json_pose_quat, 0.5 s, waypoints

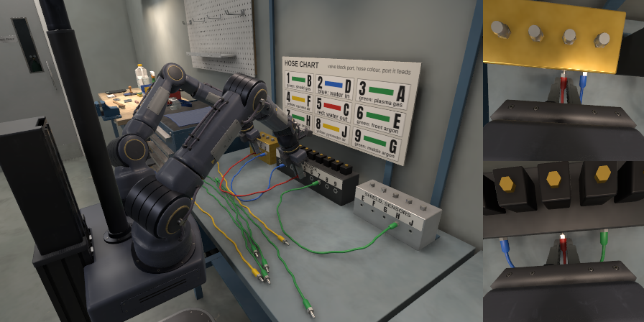R 632 5 59, 33 0 -94, 0 -100 0, 12. L 630 315 62, 34 0 -94, 1 -100 0, 12. Base. Camera -25 -769 575, 43 81 -41, 87 -49 -7
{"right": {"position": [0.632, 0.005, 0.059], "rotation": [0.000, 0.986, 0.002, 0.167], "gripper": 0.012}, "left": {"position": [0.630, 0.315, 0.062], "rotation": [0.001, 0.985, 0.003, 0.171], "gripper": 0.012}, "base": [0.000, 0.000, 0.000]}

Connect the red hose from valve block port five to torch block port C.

{"right": {"position": [0.646, 0.003, 0.060], "rotation": [-0.001, 0.985, 0.002, 0.174], "gripper": 0.000}, "left": {"position": [0.644, 0.314, 0.062], "rotation": [0.000, 0.985, 0.003, 0.174], "gripper": 0.000}, "base": [0.000, 0.000, 0.001]}
